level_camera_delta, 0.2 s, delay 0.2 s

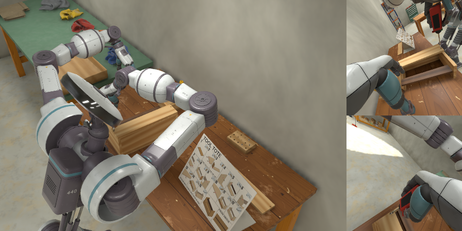R -353 1164 1386, -1 100 1, -94 -1 35, 33, tips 2 30 150, 29 79 153, 7 89 155. L -295 1190 1729, 0 100 -1, -74 1 67, 103, tips 21 4 153, 30 -119 155, 6 -120 154. Base. Camera 1500, -1 66 75, 100 1 0

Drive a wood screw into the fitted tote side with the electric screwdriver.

R500507500500500500485t516545484i500475490m499479492 L500500500500500500501t500500500m500500500 B500500500
